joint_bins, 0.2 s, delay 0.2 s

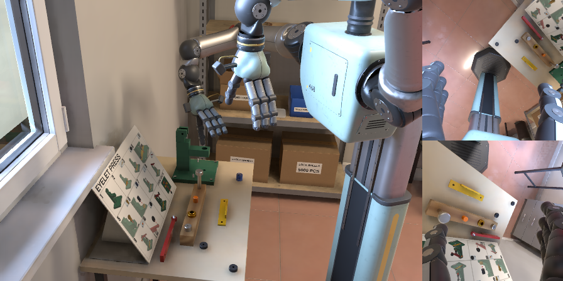R joints 49 79 -54 115 -77 27 24, 373 -283 273, -17 59 -79, -16 77 61, 126, tips 0 -75 145, 23 74 147, 0 74 147, -23 74 147. L joints 150 28 -113 119 -71 49 -78, 403 111 543, 1 0 -100, 24 -97 0, 126, tips 0 76 145, 23 -74 147, 0 -74 147, -23 -74 147. Torso joints 824. Base. Camera 746 970 944, -26 -85 -47, -96 28 1

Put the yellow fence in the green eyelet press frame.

151 100 94 128 132 120 130 255 128 128 128 128 128 128 128 128 128 128 128 128 128 128 128 128 128 128 128 255 128 128 128 128 128 128 128 128 128 128 128 128 128 128 128 128
